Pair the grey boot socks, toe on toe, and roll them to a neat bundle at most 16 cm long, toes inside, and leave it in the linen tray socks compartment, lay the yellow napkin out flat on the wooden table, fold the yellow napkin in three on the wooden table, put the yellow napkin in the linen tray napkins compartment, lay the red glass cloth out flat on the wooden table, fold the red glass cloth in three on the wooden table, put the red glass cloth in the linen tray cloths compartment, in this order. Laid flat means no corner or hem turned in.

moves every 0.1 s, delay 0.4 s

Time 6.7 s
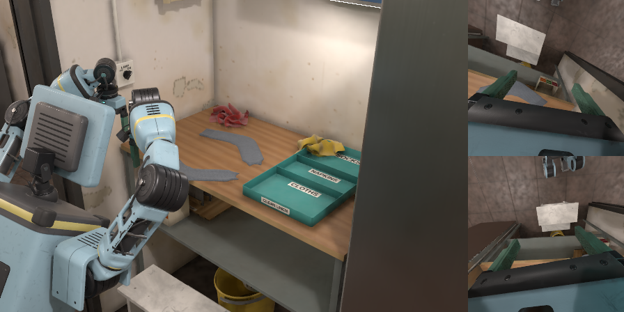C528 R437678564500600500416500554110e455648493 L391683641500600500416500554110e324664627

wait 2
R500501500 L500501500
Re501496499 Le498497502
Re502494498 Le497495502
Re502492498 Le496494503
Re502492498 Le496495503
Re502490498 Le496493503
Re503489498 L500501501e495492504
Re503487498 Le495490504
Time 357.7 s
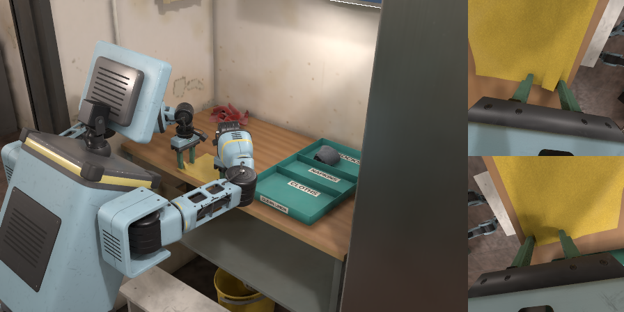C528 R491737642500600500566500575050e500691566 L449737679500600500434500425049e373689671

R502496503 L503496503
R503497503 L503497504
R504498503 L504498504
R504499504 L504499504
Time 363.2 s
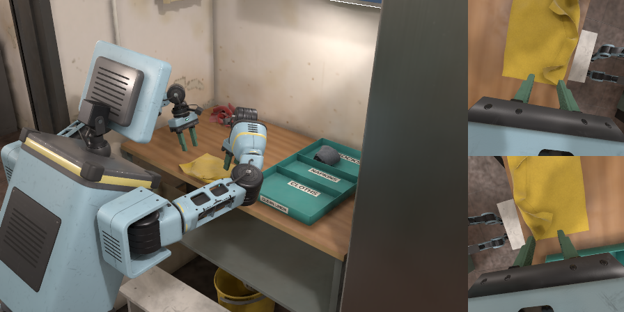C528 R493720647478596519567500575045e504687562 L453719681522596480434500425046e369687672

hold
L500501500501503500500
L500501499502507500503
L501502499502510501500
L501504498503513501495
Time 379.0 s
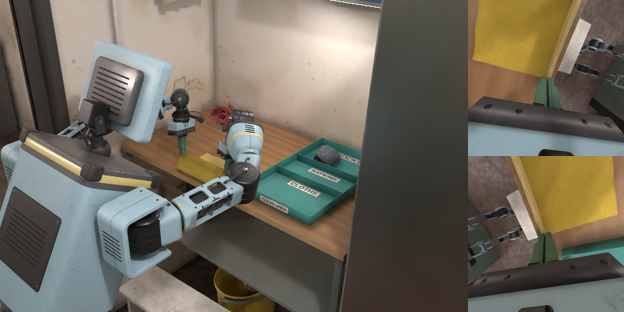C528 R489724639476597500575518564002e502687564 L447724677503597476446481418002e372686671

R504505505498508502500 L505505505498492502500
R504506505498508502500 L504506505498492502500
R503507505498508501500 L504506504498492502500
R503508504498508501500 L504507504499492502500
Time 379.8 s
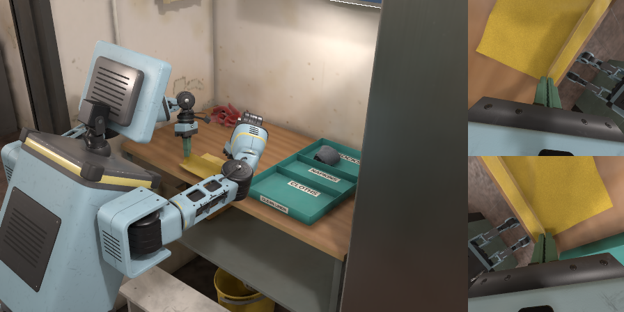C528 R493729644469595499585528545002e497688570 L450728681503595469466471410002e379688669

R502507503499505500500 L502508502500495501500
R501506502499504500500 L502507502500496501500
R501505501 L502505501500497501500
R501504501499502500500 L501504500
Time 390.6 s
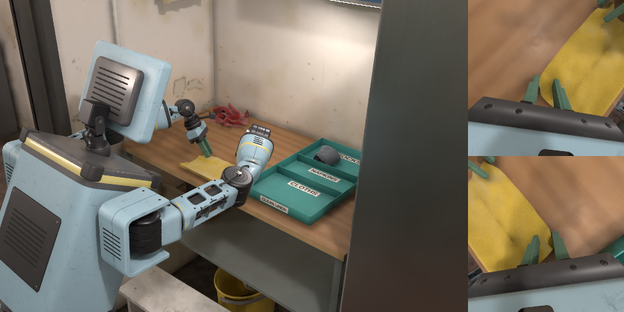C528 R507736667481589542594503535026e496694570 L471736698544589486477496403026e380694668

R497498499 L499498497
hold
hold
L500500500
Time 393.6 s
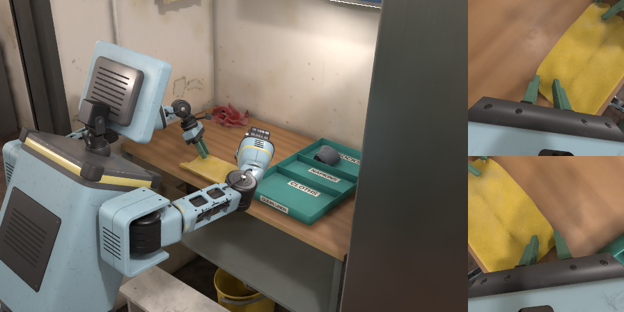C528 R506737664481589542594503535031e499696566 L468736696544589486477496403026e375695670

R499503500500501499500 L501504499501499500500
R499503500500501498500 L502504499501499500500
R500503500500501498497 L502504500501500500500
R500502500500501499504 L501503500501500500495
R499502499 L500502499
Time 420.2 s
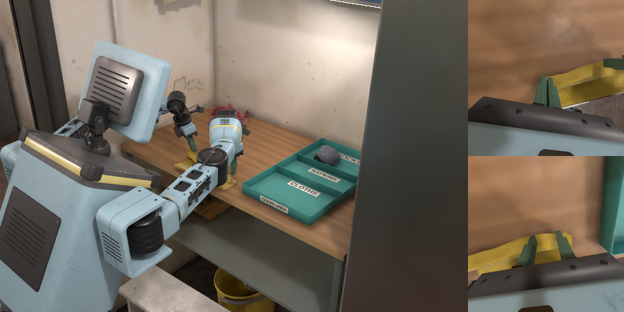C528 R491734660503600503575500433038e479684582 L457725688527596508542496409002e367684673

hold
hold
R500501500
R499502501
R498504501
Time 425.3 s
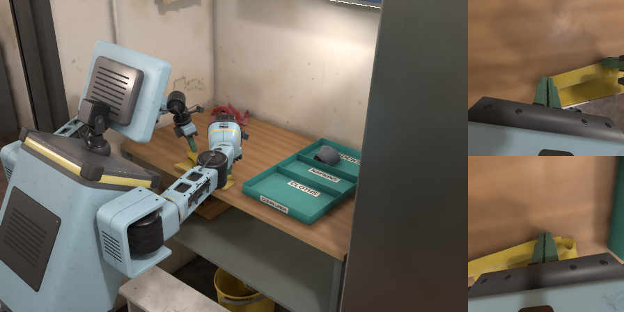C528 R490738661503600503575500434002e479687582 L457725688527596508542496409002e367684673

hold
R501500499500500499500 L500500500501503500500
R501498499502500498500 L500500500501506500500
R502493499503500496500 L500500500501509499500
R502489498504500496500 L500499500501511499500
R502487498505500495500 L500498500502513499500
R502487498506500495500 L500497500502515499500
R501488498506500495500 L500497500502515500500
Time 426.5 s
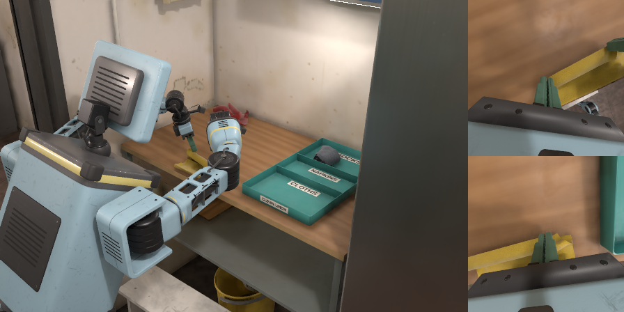C528 R490732660511599512575500434002e488684577 L457725688530595504519498402002e365685673

R499489496507500494500 L497495499502515500500
R500489496507500493500 L497494499502515499500
R500491496507500493500 L496495498502515500500
R500492496506500494500 L496495499502514500500
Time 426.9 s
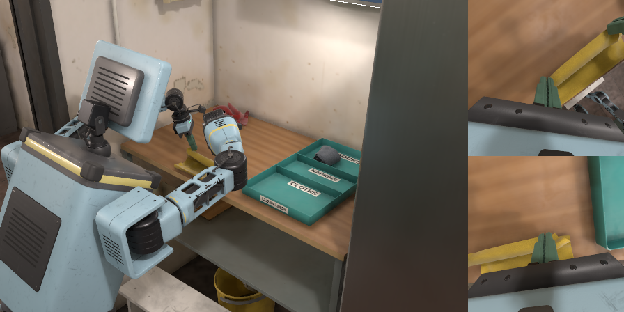C528 R490727659521595523575500434002e494681572 L457724687532595499494501400002e365686673

R500493495505501494500 L497495499502512500500
R500494496504501495500 L497496500501510500500
R501496497503500496500 L497497500501507500500
R502498498
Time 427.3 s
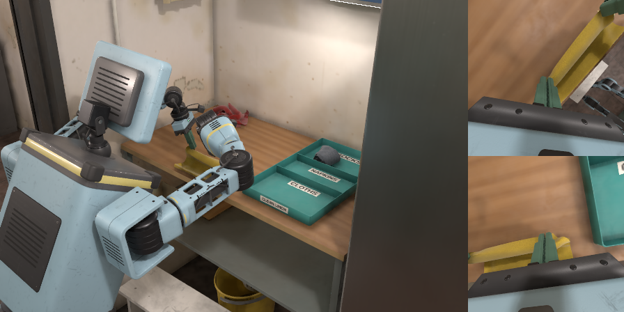C528 R489722658529589534575501434002e498678567 L456721686532595494472503404002e365686673

hold
L498500502
hold
R502500498 L498500502501500501500
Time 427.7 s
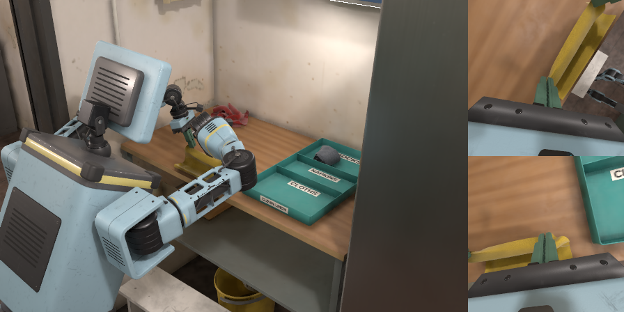C528 R488720656534585539575500434002e500677564 L456720685532594491459505409002e365685673

R501500497500500498500 L497500501502502501500
R500500496501500496500 L496500499504503502500
R499500494501500494500 L494501498507505502500
R498501493502500492500 L493501496509507502500
R497502492503500491500 L492501495510508503500
R496502491503499490500 L492502495511509503500
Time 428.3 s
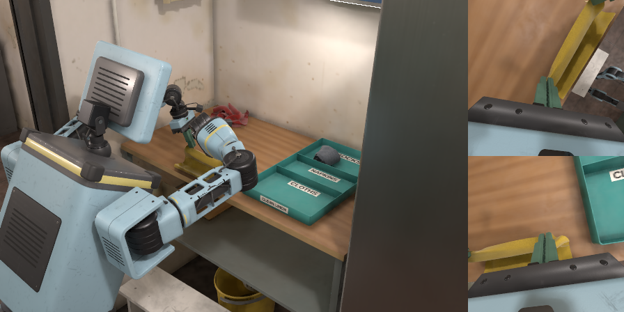C528 R488720656535584540575500434002e501677564 L455720685532594491457506410002e365685674

R496503490502499490500 L491503495512509503500
R497503491503500490500 L491503495512509503500
R497504491503500490500 L490503494512509503500e493493501
R496504490503500490500 L490504494512509503500
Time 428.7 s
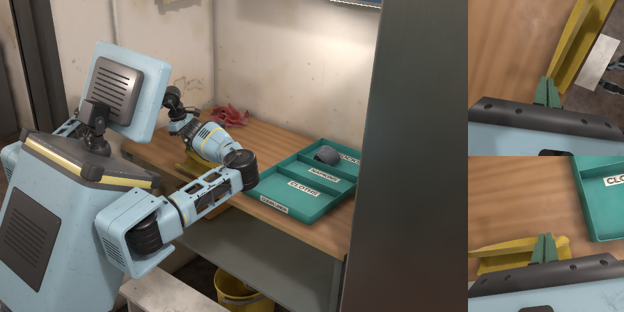C528 R486720653544578545576495435002e501676563 L453720682529596500447516417002e363684674

R496506489503500489500 L490505495511509503500
R497507490503499489500 L490507496511509504500
R498508491502500490500 L491507496512509503500
R498509491502500490500 L491508497512509503500
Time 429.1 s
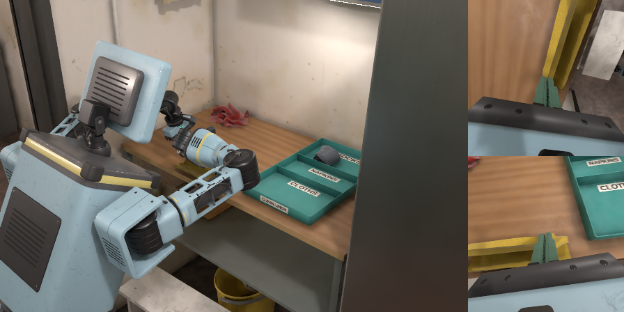C528 R483722650553569550576488436002e502675562 L450721679527596512435527429002e360683674

R498509492503500489500 L492509498512509503500
R499510493503500489500 L492510498512508503500
R500511494502501490500 L493511498511508503500
R500510494502501491500e494502507 L494510499510507503500
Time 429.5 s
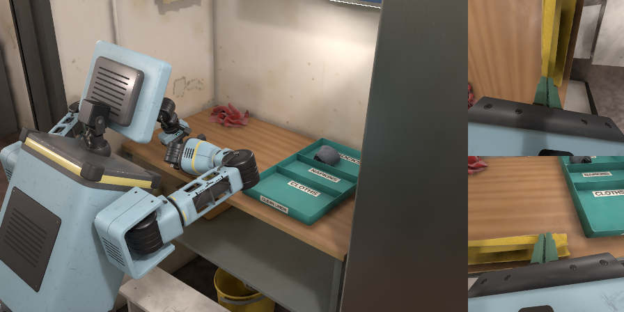C528 R480724647560558555575482437002e501676563 L447724675527594523424535445002e357682675

R501508495501501493500 L495509501508505503500
R502506496501501495500e494495505 L496506501506503502500
L496505502504501502500
R504501498499501498500
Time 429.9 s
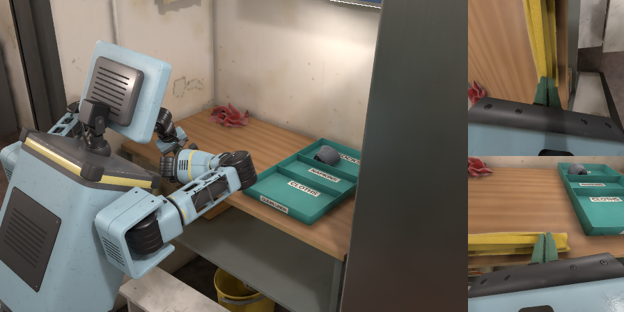C528 R478728645566546559574475437002e499678566 L445728673528590534417540462002e356683675

hold
hold
hold
R505500499499503499500 L498498503501501502500
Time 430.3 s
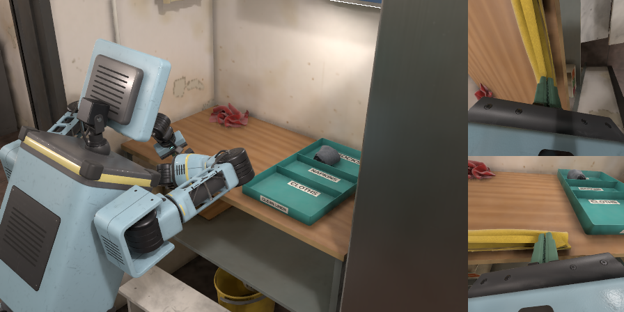C528 R477730644568541561573473437002e497677568 L445730673529588538414541469002e355683675

R506498500500504499500 L499497504500504502500
R507496501501504500500e498495501 L500496505499508503500
R507494502502504500500 L500494506499510505500
R508493503502505501500e496490502 L501493507499512505500
R508493503502505501500 L502493507498514505500
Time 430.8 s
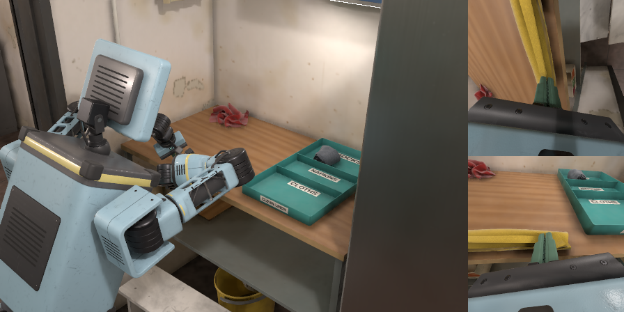C528 R477730644568541561573473437002e497677568 L445730673529588538414541470002e355683675

R508493504502505501500 L501493508498515506500
R508494504503505501500e497497502 L502495508499515506500e500498500
R509495505503505501500 L503495508499514505500
R509495505502506500500 L502494508498514506500
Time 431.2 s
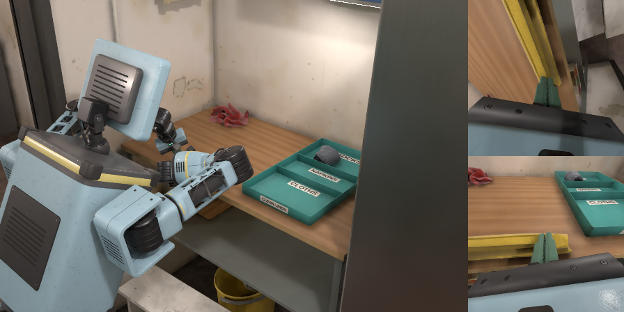C528 R478728645569540560571476434002e495674569 L446728674530590532409537481002e355681675

R509495505503506501500 L503494508498515506500
R510495505503505501500 L503496508498515506500
R510496505503505501500 L503497509498515506500
R510497505503506501500 L503496509499515506500
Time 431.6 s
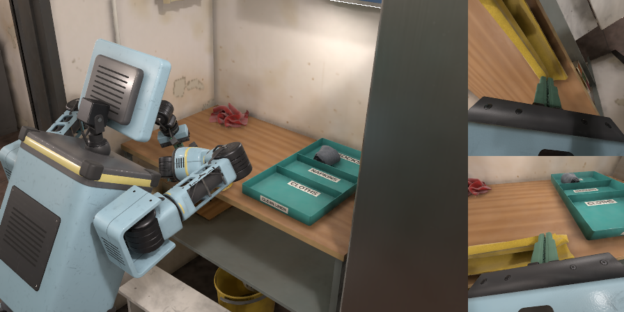C528 R481725648572539558568482429002e495673569 L448725676530593521404529504002e355680675

R509498505502506501500 L502497510499515506500
R510498505503505501500 L502497510498515506500
R510498505503505501500 L503499510498515506500
R511499506503506501500 L503499509499515506500
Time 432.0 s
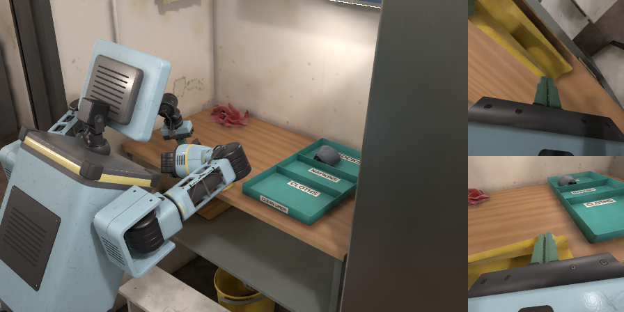C528 R483723651574538556564488424002e494674570 L450723679526596510406523525002e359680674

R512499506503506501500 L502499510499515506500
R512499506503506500500 L502499510499515506500
R512500506502505500500 L502500509499513506500
R512501505502505501500 L501500509499512506500
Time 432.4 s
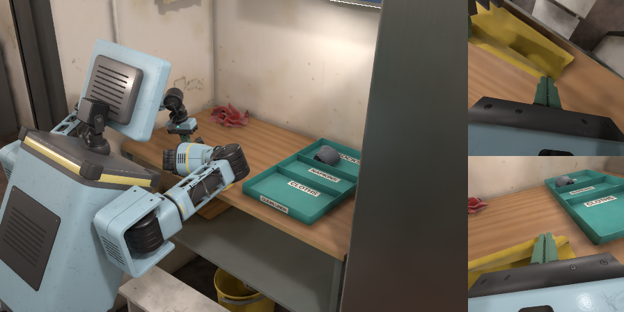C528 R485722654575537554561493421002e493675571 L452722681522598502412519543002e365680673

R510500503 L500500508500510505500
R509500502501504500500 L499500507500507503500
hold
L497501504501501502500
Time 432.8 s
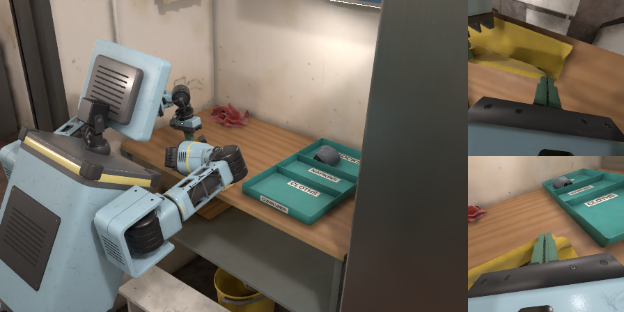C528 R488721657577536552556499417002e492677573 L454722684515599495423515562002e373679670

hold
hold
L496500503
R505500497
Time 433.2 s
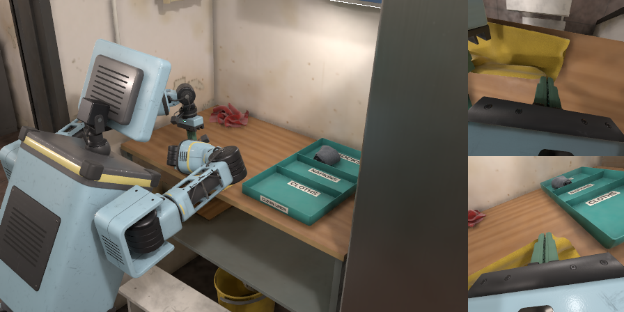C528 R490721659578537551554502416002e491678573 L456721686510599491431514571002e377679668

R503501496 L495501501
R500501494 L493502498502499502500
R497503492e496495503 L491504496503499502500
R495504489e495491503 L489505494504499501500e486499506
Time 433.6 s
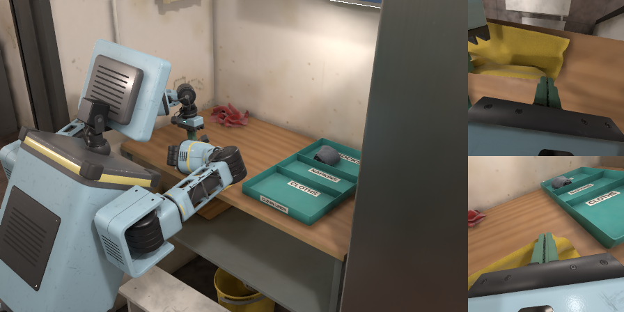C528 R490721659578536551554502416002e491678573 L456722686510599491431513572002e378679668

R494505488e495490502 L488507492504500501500
R494506488 L488507491504500501500
R495510488e495495504 L488511491504499501500
R495510489e493493503 L489512492504499501500
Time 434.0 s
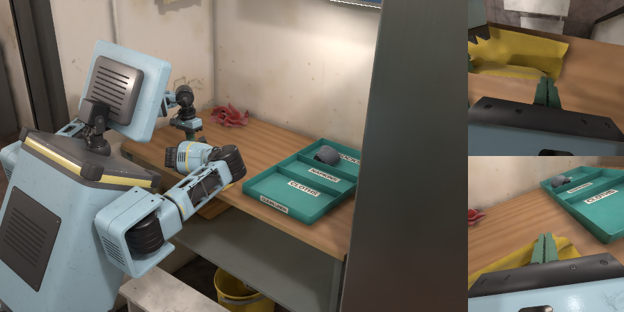C528 R488722658578536551554502416002e491677573 L455722684510599493431512571002e375680669

R495508490 L488511492503499501500
R496510489 L489512492503500501500
R497509490 L491511493503500501500
R498508492 L492511495503499501500
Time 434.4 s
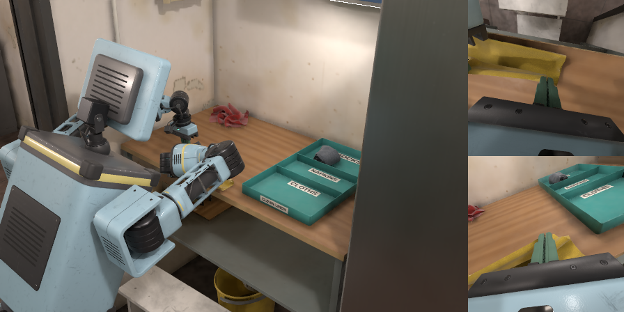C528 R483726653578536550553502416002e489674574 L450726679510599499431508572002e369679672

R499506494 L492509497
R500504496 L494507499
R501502497
hold
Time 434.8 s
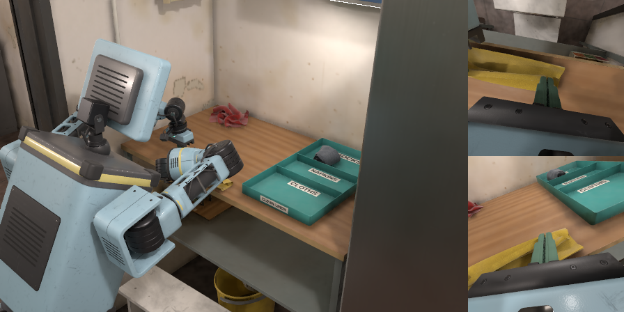C528 R480729649578536550553502415002e488674575 L447730676511599502431506572002e365681673

hold
R504500499499502499514
R504500499499502499505 L497501502
R503500499500501499504
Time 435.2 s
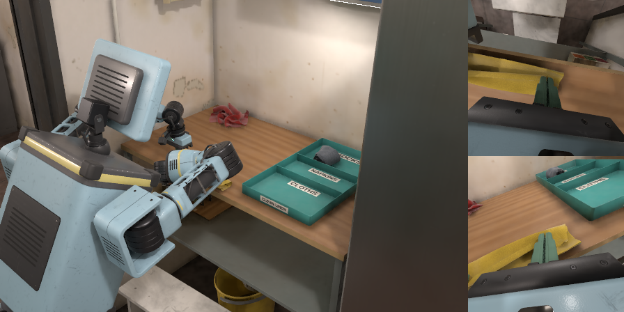C528 R479731648578537550553502415002e488675576 L446733674511599503431506572002e363683674

L500500499
R499500501500501500507
L501500499
R499500501500500500504
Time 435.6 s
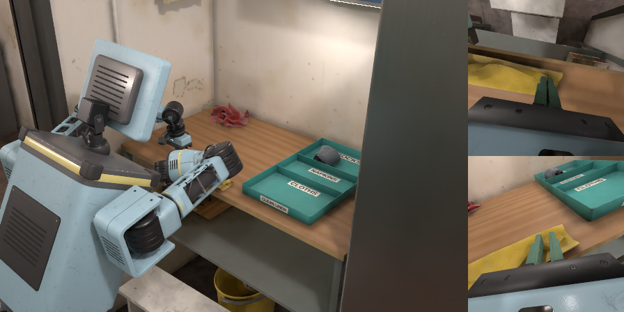C528 R480731648579536549552501415010e488675576 L445733675510599503430505572002e363683674

hold
hold
hold
R499498500498497500500
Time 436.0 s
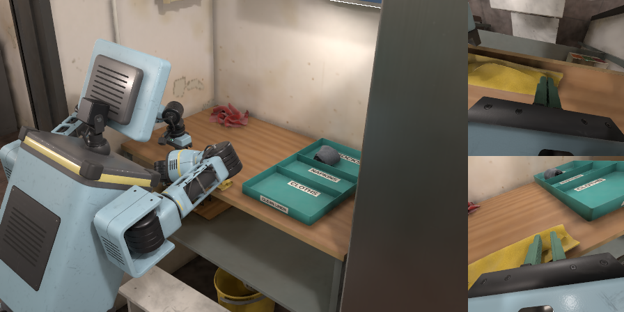C528 R480731648580536548552501414022e487676576 L445733675510599503430504572002e363682674

R499494499496495500500
R499490498494492501505
R500490498492489502500e511481486
R500491498490487502500
R501493498489486502500
